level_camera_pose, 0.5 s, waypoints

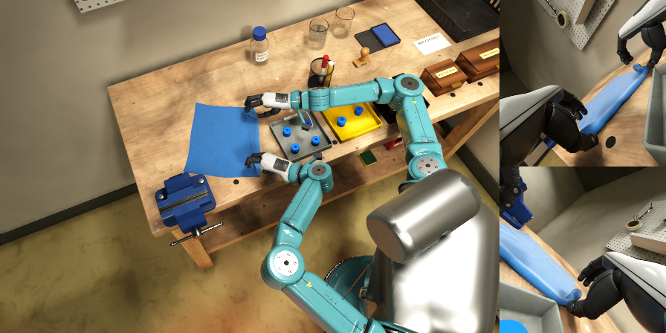R -13 997 715, -63 76 12, -76 -64 6, 42, tips 15 18 124, 21 75 126, 4 75 126. L -4 1007 509, -50 83 25, 79 55 -27, 41, tips 15 -18 124, 21 -75 125, 5 -74 126. Camera 1919, -3 89 45, 100 3 0
R497749429437576512424436506042t500500500i500500500m500500500 L499752377450583525579555473041t500500500i500500500m500500500

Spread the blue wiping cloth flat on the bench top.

R501749428437577512423436506041 L502751377450583525579555473041t500499500
